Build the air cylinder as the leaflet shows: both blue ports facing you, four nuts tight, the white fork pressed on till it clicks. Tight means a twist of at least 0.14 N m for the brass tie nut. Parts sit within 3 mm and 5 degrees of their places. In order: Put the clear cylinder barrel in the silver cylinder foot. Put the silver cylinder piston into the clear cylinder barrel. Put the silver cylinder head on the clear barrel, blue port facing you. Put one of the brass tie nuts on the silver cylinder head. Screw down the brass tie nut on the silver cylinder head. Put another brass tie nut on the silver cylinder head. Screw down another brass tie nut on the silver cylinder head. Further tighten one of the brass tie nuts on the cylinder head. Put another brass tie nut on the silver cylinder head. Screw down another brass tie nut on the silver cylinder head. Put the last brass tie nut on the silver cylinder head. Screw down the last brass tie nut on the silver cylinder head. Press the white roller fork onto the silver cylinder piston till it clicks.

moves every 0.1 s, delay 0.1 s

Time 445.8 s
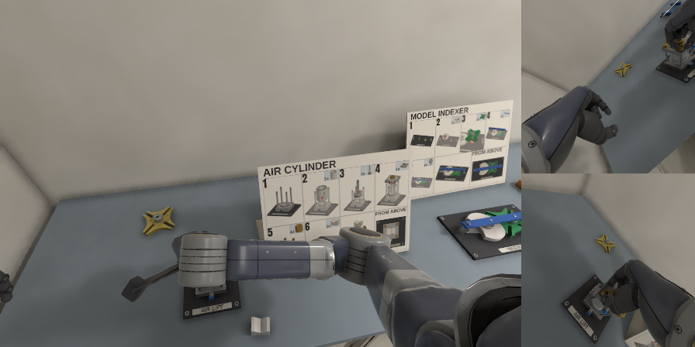C542 R461636321499600499459500591000t514536624i516558625m507544566r490541558l479539553e547611315 L392610291500600500496500400012t515472624i515434625m507456574r490460566l479461560e380570188 E482542

R501499499500539499500t504517494i502486495m500501498e460497497
R501499499500528499500i502485494m500501498r499501499l500501499e472490502
R501499499500514499500t504518494i502484494r499501499
hold
R501499499500500500500
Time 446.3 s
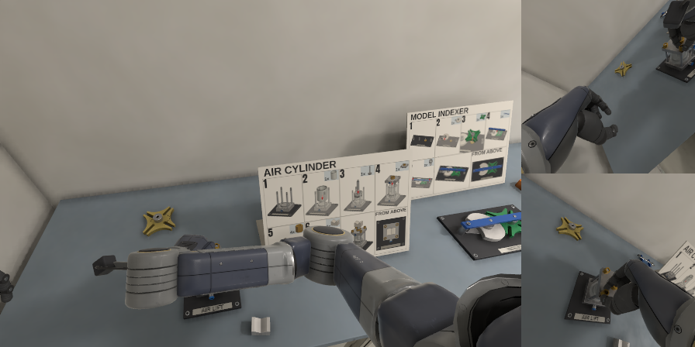C542 R461636321500600500509500600001t514536624i516559625m507545563r490542557l478541551e531609315 L392611291500600500496500400012t515472624i515434625m507456574r490460566l479461560e381570188 E482542

hold
Rt502509497i501492497
R501500500500499500500t499500500i501500500
R501500500500488500500t500498500i500501500
R501499500500469500500t500497500i500503500e530495510
R502499500500456500500t500497500i499504500
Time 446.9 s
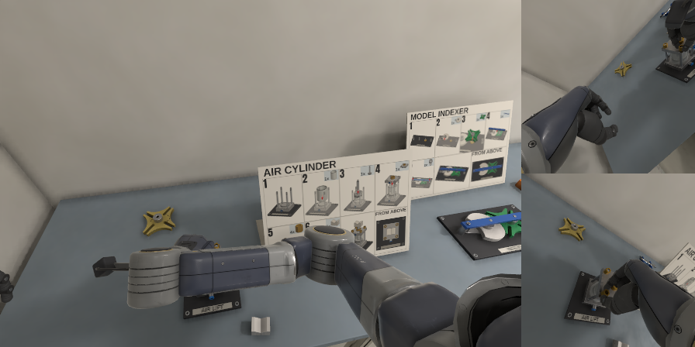C542 R461636321500600500501500600003t514535624i516560625m507545563r490542556l478541551e532609315 L392611291500600501496501400012t515472624i515434625m507456574r490460566l479461560e381570188 E482542

R503500500500452500500t500497500e550491509
R502500499500451500500i500501500
R501499499500450501500
R501499499499450501500t501498500m500500502r500499504l501498502e538482505
R501499499500452501500i500501500m500499507l500498505
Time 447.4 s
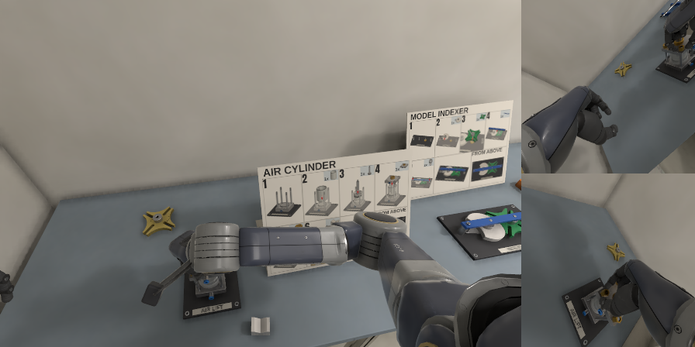C542 R461637321501600500423500564008t514531624i516563625m507545563r490542556l478541551e556604319 L392611291500600501496501400012t515472624i515434625m507456574r490460566l479461560e380570188 E482542

R502499500500453501500m500499505r500497505l500499504
R502499501499454501500i499501500m500498506r500499505l500499503
R501498501499455501500m500498504r500500504
R500499500499454501500r500501504l501500502
R500499499500457501500m499500502r500500502l501500502
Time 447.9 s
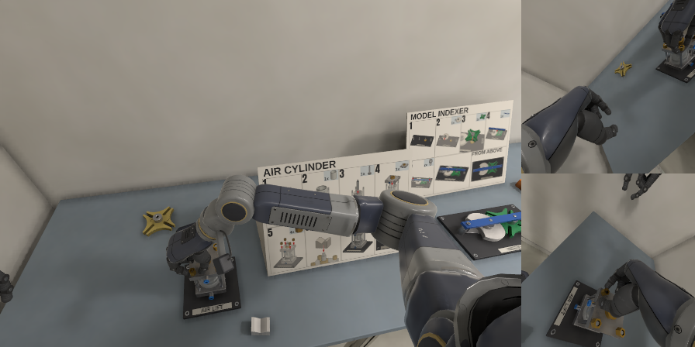C542 R461636321500600500402501482009t515529624i515564625m507542570r490540563l478539556e563594323 L392611291500600500496501400012t515472624i515434625m507456574r490460566l479461560e380570188 E482542

R500498499500474501500m499501502r500500502
R501499499500491500500l500500502
hold
Rm500501501
Rm500501501
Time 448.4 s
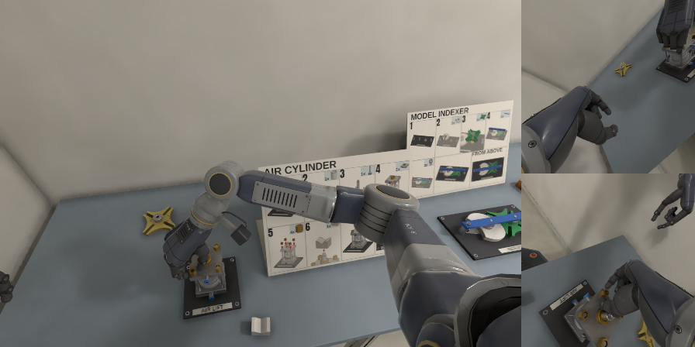C542 R461636321500600500417500444009t515529624i515565625m506542573r490540566l478539559e556593325 L392611291500600500496501400012t515472624i515434625m507456574r490460566l479461560e381570188 E482542

hold
Rm500501501
hold
R502500500
hold
hold
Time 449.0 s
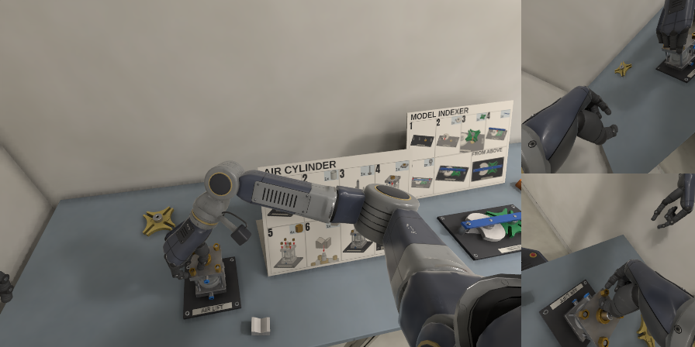C542 R461636321500600500417500444010t515529624i515565625m506544574r490540566l478539559e556593325 L392611291500600500496501400012t515472624i515434625m507456574r490460566l479461560e380570188 E482542

Rt500501500
Rt500505500i501496500
R501499499500501500500
R501499499500502500500
R501500499500504500500t500503500i500496500
R501500499500515500500t500504499i500496499r500500499
R502500499500527500500t501517494i502484494m500500498r500500497l501500499e518501496
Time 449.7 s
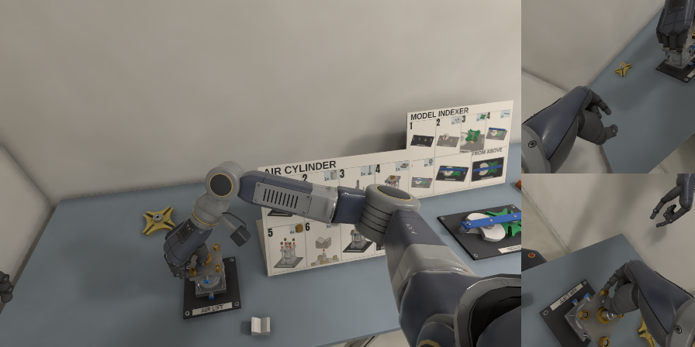C542 R461636321500600500415500447003t515534624i516561625m506544574r490540566l478539559e557593325 L392611291500600500496500400012t515472624i515434625m507456574r490460566l479461560e380570188 E482542

R502500498500536500500t503528487i505473487m500500497l501500497e518506493
R501499498500541500500t504528487i505473487m500500497r500500497
R501499498500544500500t504526488m500500497r500500497
R500499498500544500500t505525489i505474488m500500497r500500497l501501498
R500499499501545500500t505524490i504475489m500500497r500500497l501501498
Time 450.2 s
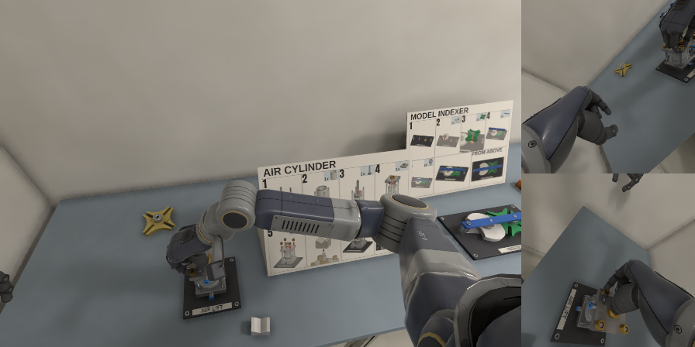C542 R461637321501600499402501520000t513537623i517559625m506544570r490540562l479539556e563598321 L392611291500600500496500400012t515472624i515434625m507456574r490460566l479461560e380570188 E482542

R500499499501549500500t506522491i504477490m500500497r500500497l500501498
R500499499501553500500t505521491i504479491m500500497l500500498
R500499500500553500500t504519493i503482493m500500497r500501497l500500498e452515496
R501499500500551500500t504517494i503484494m500500497l500501498
R501499500501545499500t504516494i503485494m500500497
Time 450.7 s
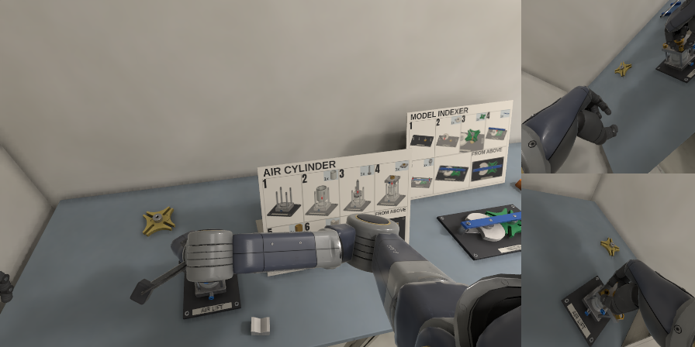C542 R461637321499600499449500586000t514536624i516558625m506544566r490540559l479540553e548606319 L392611291500600500496500400012t515472624i515434625m507456574r490460566l479461560e380570188 E482542

R501500499501537499500t503515495i502487495r500501499l500501499e461503493
R501499499501522499500i502488495m500501498l500501499
Rt504515495r500501499
Rt504516494i502487495r499501499
Rt504517494i502485495
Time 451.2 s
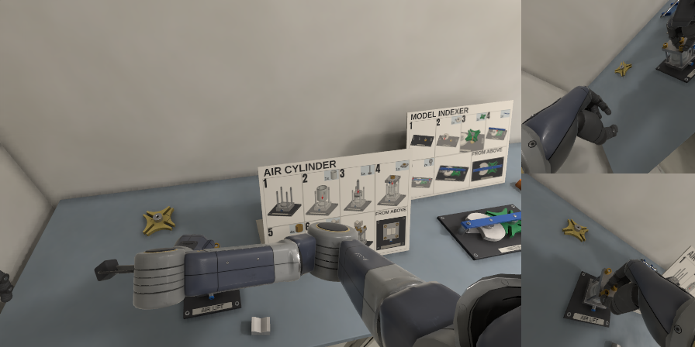C542 R461636321500600500501500600001t514536624i516558625m506545563r490542557l478542551e533608316 L392610291500600500496500400012t515472624i515434625m507456574r490460566l479461560e381570188 E482542

Rt503514495i502488496
Rt501505499i501496499r501500500
R501500500500496500500t500499500i501501500
R501500500499480500500t500498500i500502500
R501500500499464500500t500497500i500503500e537495508
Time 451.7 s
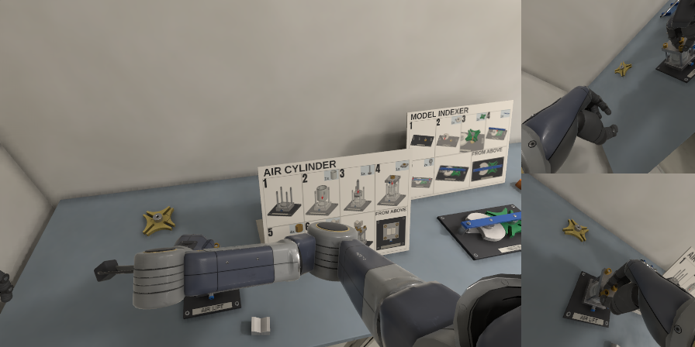C542 R461636321500600501498499600003t515534624i516559625m507545563r490542556l478542551e533608316 L392610291500600500496501400012t515472624i515434625m507456574r490460566l479461560e380570188 E482542

R502499500500456500500t500497500i499503500
R502499499500454500500e547490507
R502499498500453501500i500500499
R501500498500453501500t500498500i500500499m500500502r499499502l500499501
R501499499500453500500i499501500m500497504r500497503l501497503e530480506
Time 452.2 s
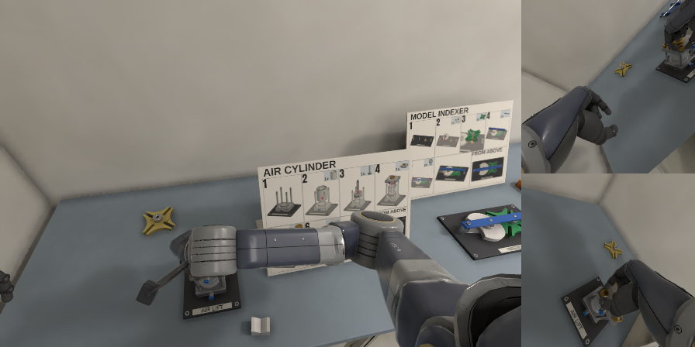C542 R461637321500600500422500563008t515531624i516562625m507545563r491542556l478542551e559602320 L392611291500600500496501400012t515472624i515434625m507456574r490460566l479461560e380570188 E482542

R501499499499454500500i499502501m500499505r499499506l500499504
R501499500499455501500i499502501m500497505r500499504l500499503
R502499500499455501500m500500507r500499503l500500502
R502499500499454501500r500500502l500500503
R501499499499456501500r500500502
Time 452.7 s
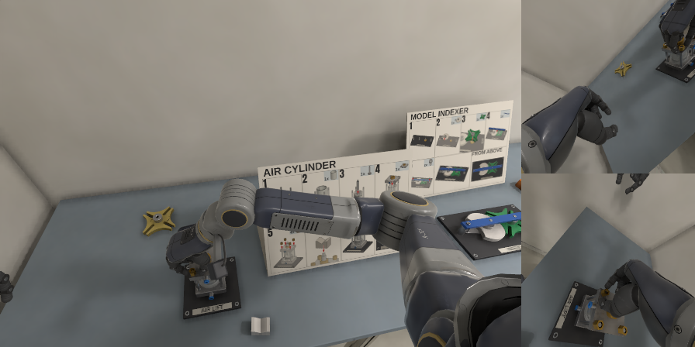C542 R461637321501600501400501491009t514529624i515564625m507542569r490540562l478540555e563594323 L392611291500600500496501400012t515472624i515434625m507456574r490460566l479461560e380570188 E482542

R500498499500471501500r500500502l500500503
R500499499500489501500m500501502r500500502
Rr500500502
Rl501500501
R502499499r500501501
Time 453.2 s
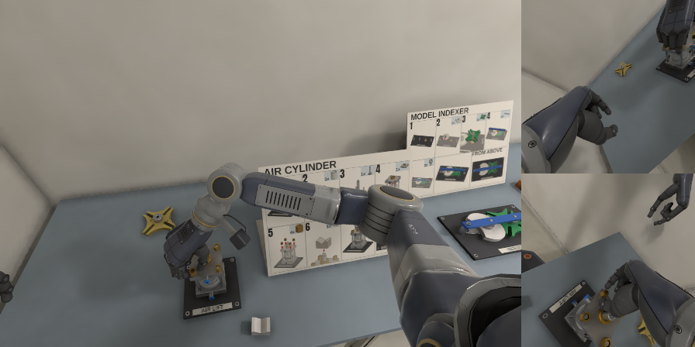C542 R461636321499600500414500450010t514529624i515564625m507543574r490540565l478540559e558593325 L392611291500600500496500400012t515472624i515434625m507456574r490460566l479461560e381570188 E482542

Rl501499501
Rt501505500i501495500
hold
R501500500500501500500i500495500
R501500500500502500500i500498499
